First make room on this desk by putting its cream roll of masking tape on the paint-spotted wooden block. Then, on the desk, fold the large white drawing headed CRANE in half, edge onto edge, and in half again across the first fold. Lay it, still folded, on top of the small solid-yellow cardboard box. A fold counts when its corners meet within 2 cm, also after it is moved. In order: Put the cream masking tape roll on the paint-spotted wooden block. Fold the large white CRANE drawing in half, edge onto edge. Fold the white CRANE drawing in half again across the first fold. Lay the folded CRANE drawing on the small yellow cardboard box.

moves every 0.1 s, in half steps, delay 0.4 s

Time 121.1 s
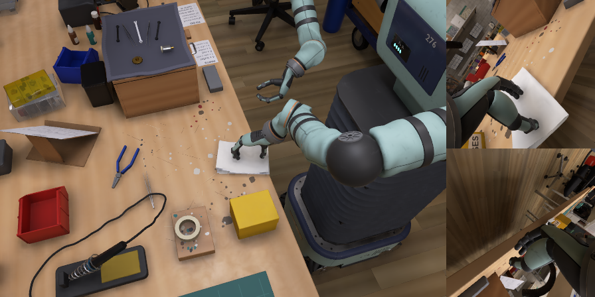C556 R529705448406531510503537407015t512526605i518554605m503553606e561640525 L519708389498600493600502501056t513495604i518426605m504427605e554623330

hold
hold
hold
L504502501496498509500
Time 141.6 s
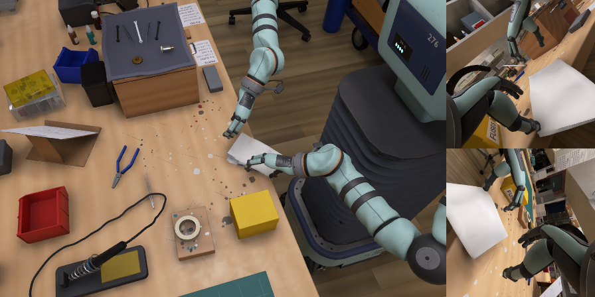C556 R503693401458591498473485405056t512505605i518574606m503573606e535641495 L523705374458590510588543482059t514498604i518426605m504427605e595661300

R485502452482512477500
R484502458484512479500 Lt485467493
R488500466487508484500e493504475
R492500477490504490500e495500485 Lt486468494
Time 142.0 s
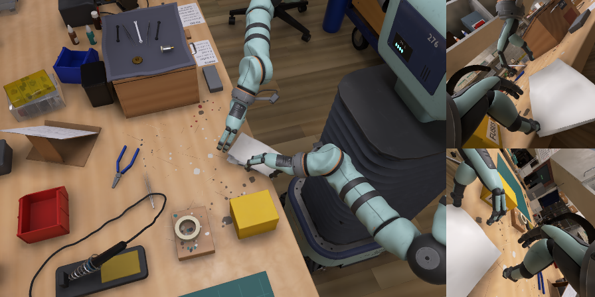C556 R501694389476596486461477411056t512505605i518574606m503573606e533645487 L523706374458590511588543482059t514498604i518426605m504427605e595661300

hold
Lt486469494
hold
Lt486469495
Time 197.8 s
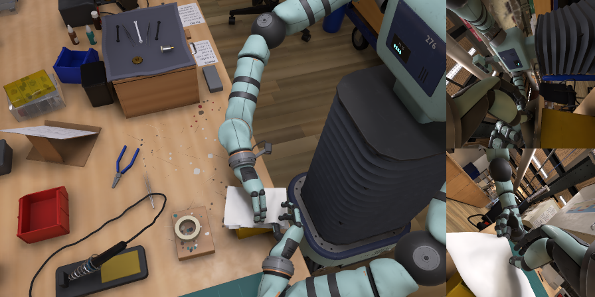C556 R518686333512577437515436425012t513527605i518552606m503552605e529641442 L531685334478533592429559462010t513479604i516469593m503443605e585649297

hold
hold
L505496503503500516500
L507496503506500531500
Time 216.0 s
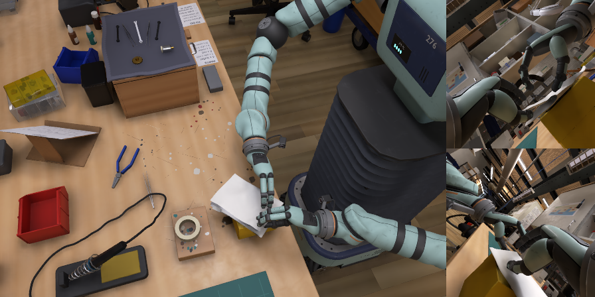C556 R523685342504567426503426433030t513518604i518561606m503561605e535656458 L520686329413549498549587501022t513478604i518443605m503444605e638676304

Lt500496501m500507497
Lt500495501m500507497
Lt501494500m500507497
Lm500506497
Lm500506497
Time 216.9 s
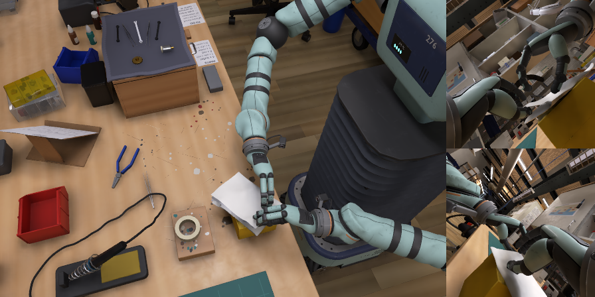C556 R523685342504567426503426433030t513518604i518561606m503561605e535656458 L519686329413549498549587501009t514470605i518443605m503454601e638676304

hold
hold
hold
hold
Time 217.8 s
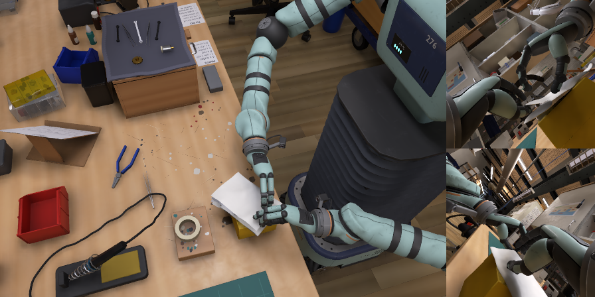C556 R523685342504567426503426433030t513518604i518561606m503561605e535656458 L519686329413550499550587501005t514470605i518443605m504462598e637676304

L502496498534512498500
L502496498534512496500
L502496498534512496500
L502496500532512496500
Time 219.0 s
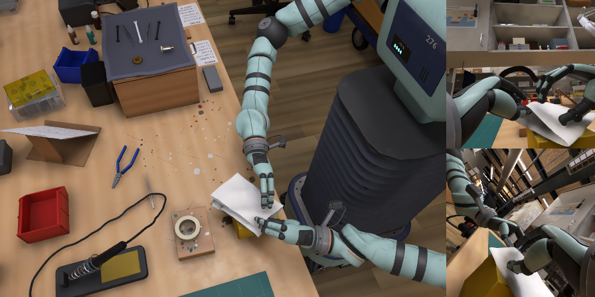C556 R523685342504567426503426433030t513518604i518561606m503561605e535656459 L520685329424536554563563546004t514470605i518443605m504463597e633664291

L500496502502500500500
hold
hold
Lt499505499i500503500m499482508
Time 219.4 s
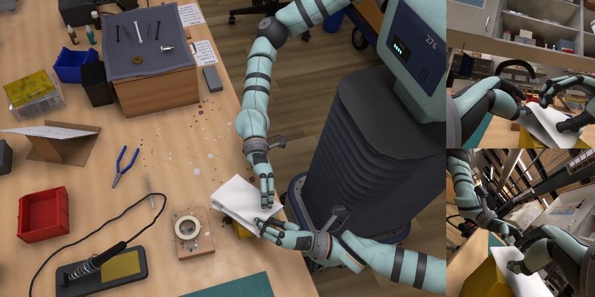C556 R523686342504567426503426433030t513518604i518561606m503561605e535656459 L520685329428531563567554550004t514470605i518443605m504463597e631661288

Lt498510499i499500500m498475509
L503496504m497474508
L502496502496500501500t499505500i500499500m499491502
Rt501500500 L504498499487500504500m500501499
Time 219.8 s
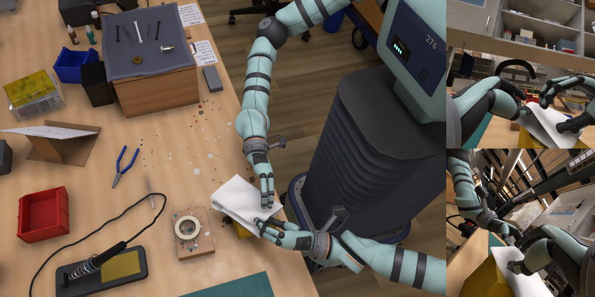C556 R523685342504567426503426433030t512518604i518561606m503561605e535656459 L520685329428531563567553551006t514471605i518444605m505460599e631661288

L505500495475502509500m501506499
L509500492469502510500
L511498492469502510500
L511496494469504510500
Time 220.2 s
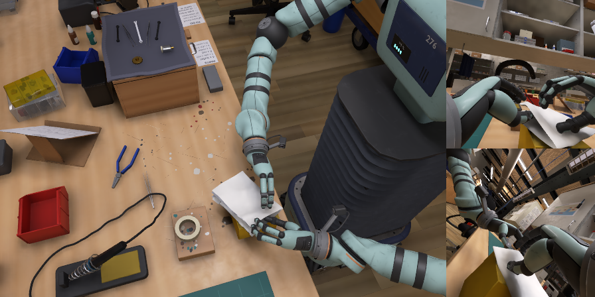C556 R523685342504567426503426433030t512518604i518561606m503561605e535656459 L520685328428532561567557548025t512479604i518444605m503439606e631661288

L511496494469506510500
L511496492469506510500
L510496488470508512500
L505496485470510512500
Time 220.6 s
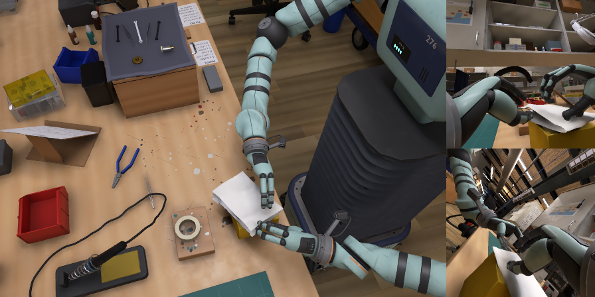C556 R523685342504567426503426433030t513518604i518561606m503561605e535656459 L522686326427541554563571532022t512479604i518444605m503443606e632659287

L503498483472510511500
L501498482472510511500
L501498482474510511500
L500496490483506507500
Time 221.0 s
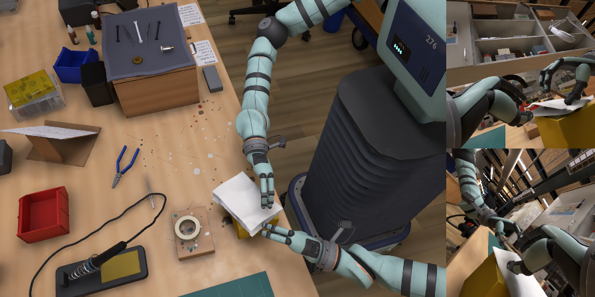C556 R523685342504567426503426433030t513518604i518561606m503561605e535656459 L524686323426547548558581511022t512479604i518444605m503443606e631653283

hold
hold
hold
R496478503500502500500t500494500i500506500m500506500 L498494498494512503500
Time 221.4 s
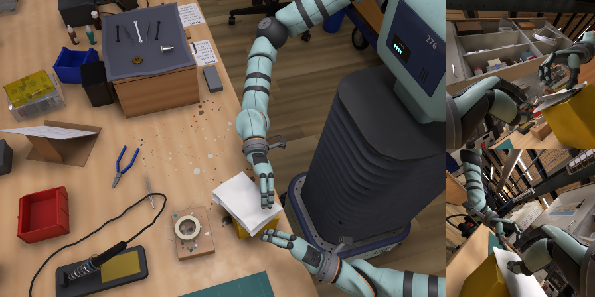C556 R523686342504567426503426433030t513518604i518561606m503561605e535656459 L524686319425549545552585492022t512479604i518444605m503443606e629649281

R492462503502504500500t500492500i500508500m500508500 L495490493489524506500
R492470503511512496500 L494490491485528507500
R496486501519520491500 L494490491485530507500
R496492501523524490500 L494490491485530507500
R496494501523526490500 L495488493485530507500
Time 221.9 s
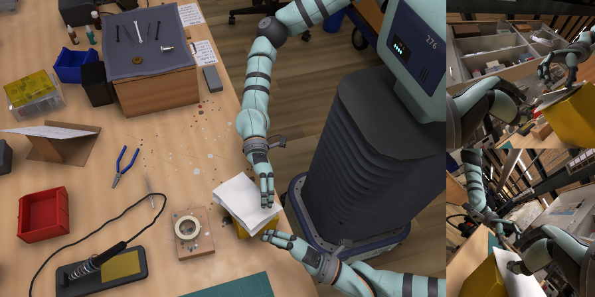C556 R522683342503567426502426433035t513516604i518563606m503564605e533653459 L523686318427549547549586486022t512479604i518444605m503443606e625646279

R496496501523526490500 L497488494487530508500
R494496501525526489500 L497490496487528508500
R494496501525526489500 L498492498488528510500
R496496501523526490500 L498492502488528512500
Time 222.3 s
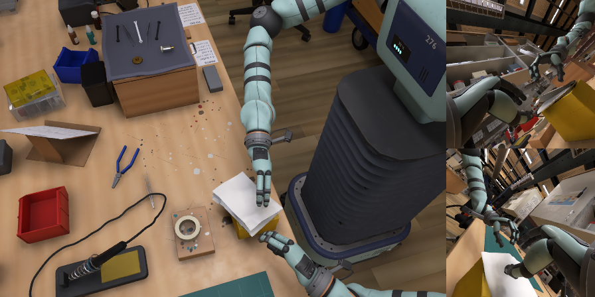C556 R520681342497577436487436424046t513510604i518568606m503569605e528645459 L522684316436551557539586467022t512479604i518444605m503443606e616640278

R494496501523526492500 L501492506490528514500
R494496501525526491500 L501492506490528514500
R496496501525526489500 L501494506490528514500
R494496501525526489500e500458455 L501494506490526512500
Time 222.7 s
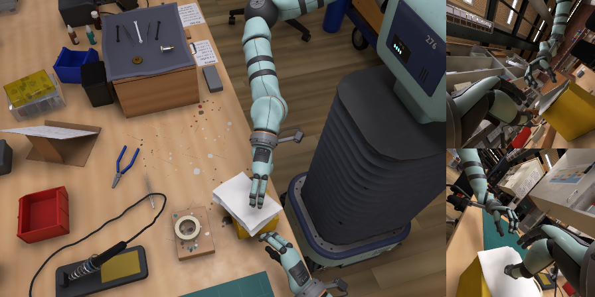C556 R519681342493587452467452419046t513510604i518568606m503569605e525635453 L521683315446553565524584452022t512479604i518444605m503443606e607639280

R494496501525526489500
R494496501523526492500 L501496504498504502500
R496498501523526492500
R496498499523524490500 L503496504
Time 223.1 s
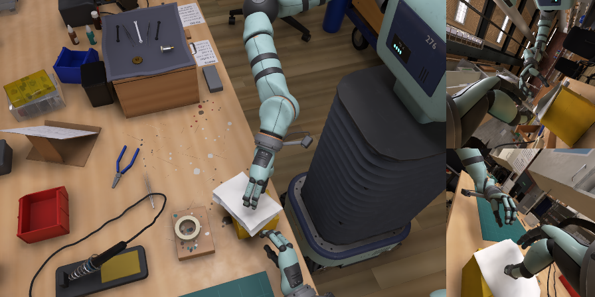C556 R517681343492595470447470420046t513510604i518568606m503569605e524626445 L522682316455552572504582443022t512479604i518444605m503443606e599640284

R492502499523524490500
R490508502519522493500
R494520503511512496500
R497532505e508516488
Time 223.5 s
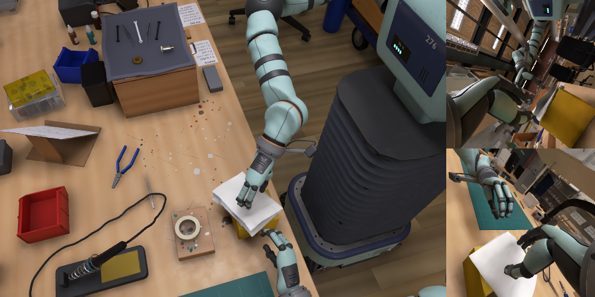C556 R516682343496599488431488429046t513510604i518568606m503569605e526621436 L522682316457553573500581442022t512479604i518444605m503443606e598640284

R499528504e507514493
R500514502
R504504501500490500500
R507500503500478500500
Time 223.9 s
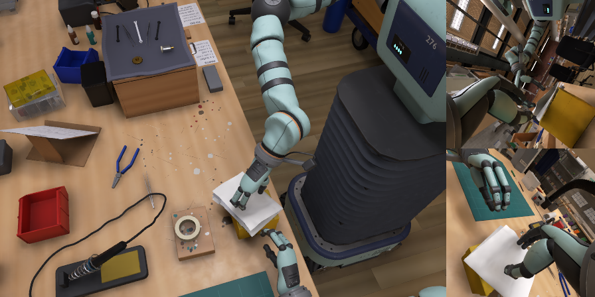C556 R514686343500600500422500437046t513510604i518568606m503569605e528621430 L522682316457552573500581442022t512479604i518444605m503443606e598640284

R507498503498472500500
R504498501498470500500
R506496501500466500500
R507496503500464500500
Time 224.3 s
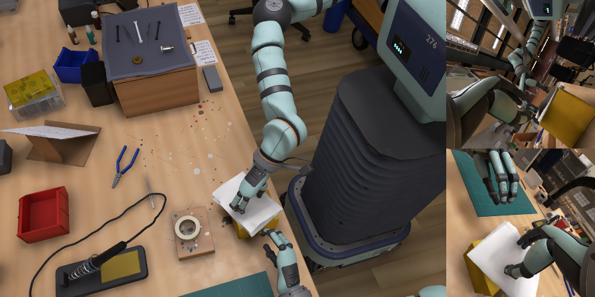C556 R514689343500600501426500433046t513510604i518568606m503569605e528622431 L522682316457553573500581442022t512479604i518444605m503443606e598640284

R507496503500464500500
R508496501500462500500
R508496501498462500500
R507496503498462500500
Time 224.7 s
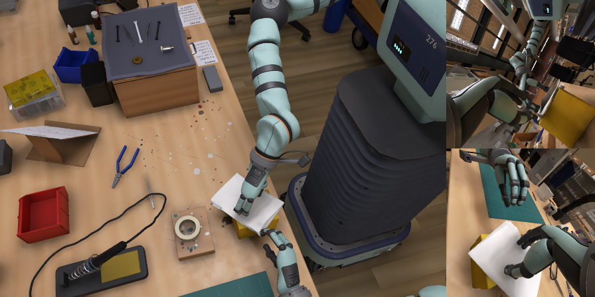C556 R515689343500600500444500417046t513510604i518568606m503569605e527623434 L522682316457553573500581442022t512479604i518444605m503443606e598640284

R507498503500462500500
R509498503500462500500
R509498503500462500500
R507496503500464500500
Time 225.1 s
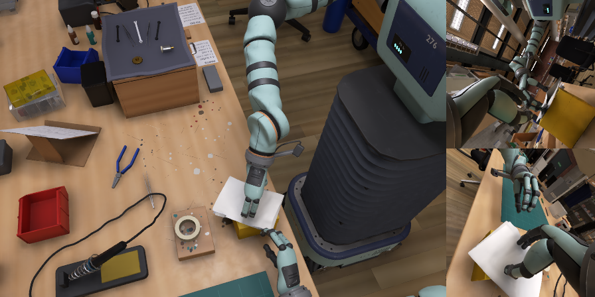C556 R516689343499600500470500405046t513510604i518568606m503569605e526623436 L522682316457552573500581442022t512479604i518444605m503443606e598640284

R507496503500466500500
R507496503500468500500
R508498501500470500500
R506498501498474500500
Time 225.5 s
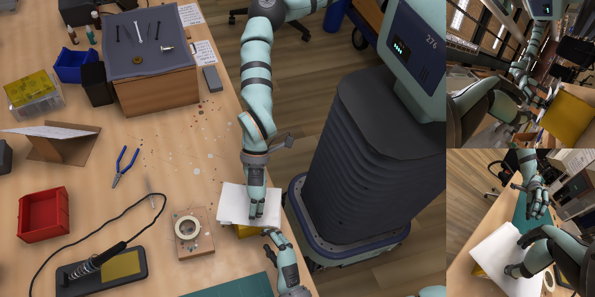C556 R518689343500600500498500400046t513510604i518568606m503569605e527627436 L522682316457553573500581442022t512479604i518444605m503443606e598640284

R505498503498484500500
R503496504
hold
hold
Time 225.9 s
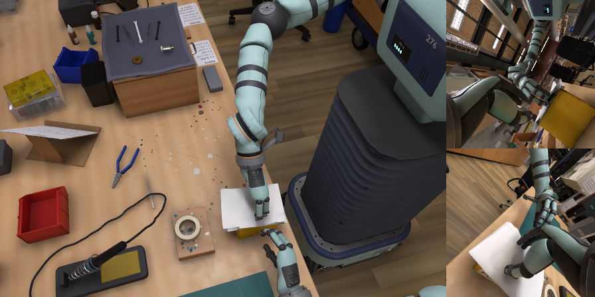C556 R519689342500600500521500402046t513510604i518568606m503569605e529631434 L522682316457553573500581442022t512479604i518444605m503443606e598640284

hold
R500478502
R501458504
R498444513e485462509
R492440524e482462522
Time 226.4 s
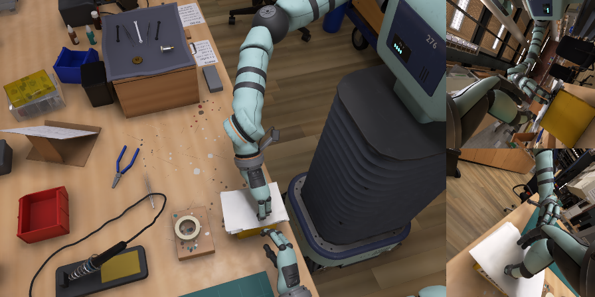C556 R519689342500600499526499403046t513510604i518568606m503569605e529631434 L522682316457553573500581442022t512479604i518444605m503443606e598640284

R481452542489504498500
R470470560479508496500
R464484572475510494500
R465490573473510495500
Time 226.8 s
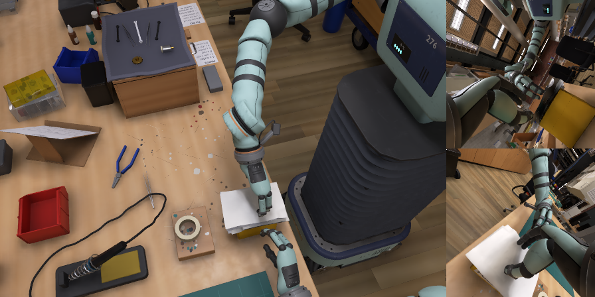C556 R518680344500600499526499403046t513510604i518568606m503569605e526624438 L522682316457552573500581442022t512479604i518444605m503443606e598640284

R466490571473510495500
R467490567475510494500
R472490558477508494500 L502496502
R478492547481506495500
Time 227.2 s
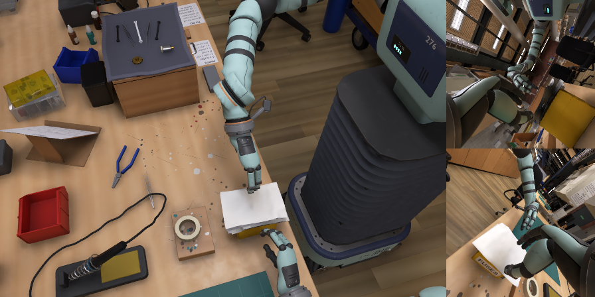C556 R511675356502599484520484403046t513510604i518568606m503569605e522629458 L521682317457553573500581442022t512479604i518444605m503443606e598640284

R489496526489504498500
R498498511
hold
hold
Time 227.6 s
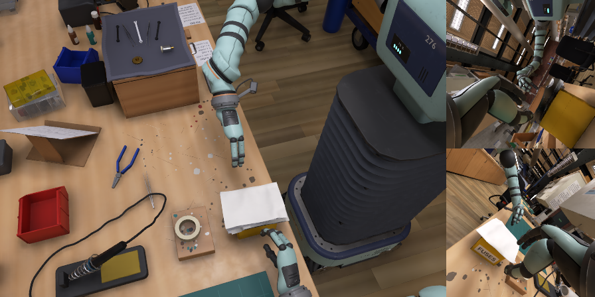C556 R504673369504594466512465407046t513510604i518568606m503569605e525636474 L522682316457553573500581442022t512479604i518444605m503443606e598640284

hold
hold
hold
R504496499
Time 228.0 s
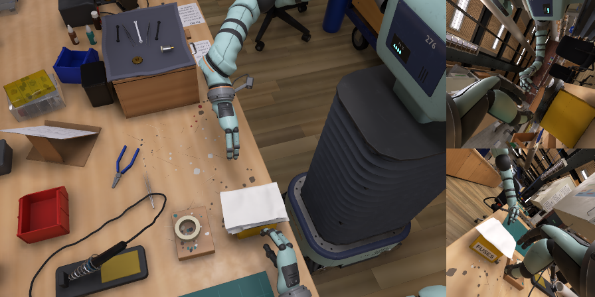C556 R503673371504593463511463408046t513510604i518568606m503569605e526637475 L522682316457553573500581442022t512479604i518444605m503443606e598640284

hold
R502498502
hold
hold
L484482503498498498500
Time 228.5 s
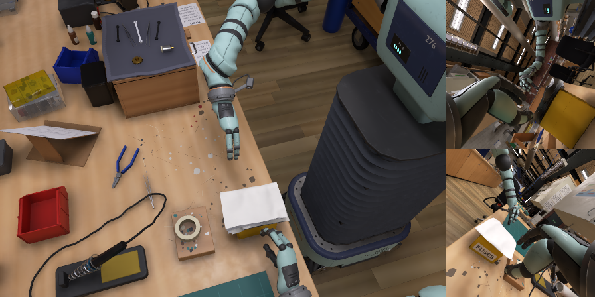C556 R504673371504593463511463408046t513510604i518568606m503569605e526637475 L522682317457553573500581442022t512479604i518444605m503443606e598640284

L464470504497494496500
L455468508497492496500
L452470513497490496500
L450476515497490496500
L450484517497490496500
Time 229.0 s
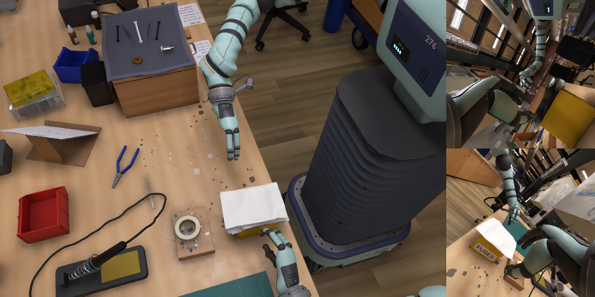C556 R504673371504593463511463408046t513510604i518568606m503569605e526637475 L519680316456554572501581441022t512479604i518444605m503443606e596639284

L449490523495490497500
L449492523495488497500
L450494525495488497500
R502496502 L450494525495488497500
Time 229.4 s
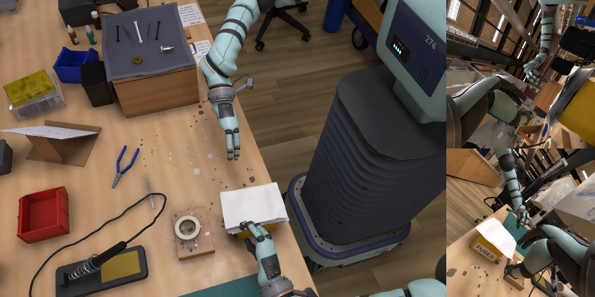C556 R504673371504593463511463408046t513510604i518568606m503569605e526637475 L508675319454556569508580440022t512479604i518444605m503443606e590638287

L457496522495490497500
L464494517498492498500
L479496510498494498500
L495496505
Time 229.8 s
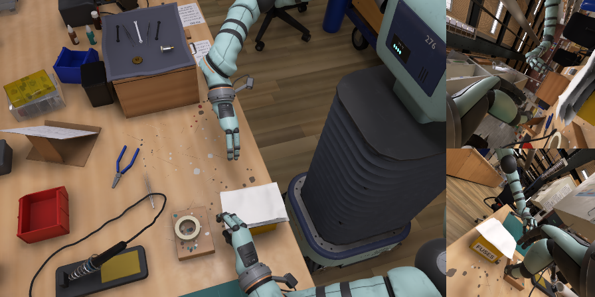C556 R504673371504593463511463408046t513510604i518568606m503569605e526637475 L496675323450560563515577438022t512479604i518444605m503443606e584638292

hold
hold
hold
hold
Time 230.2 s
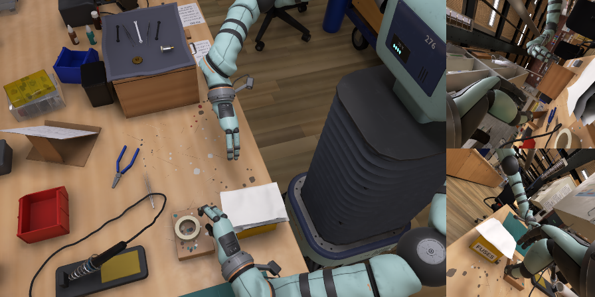C556 R503673371504593463511463408046t513510604i518568606m503569605e526637475 L489675326448562559519576438022t512479604i518444605m503443606e580638294

L505496503
hold
hold
hold
R505498495504512497500e493482497
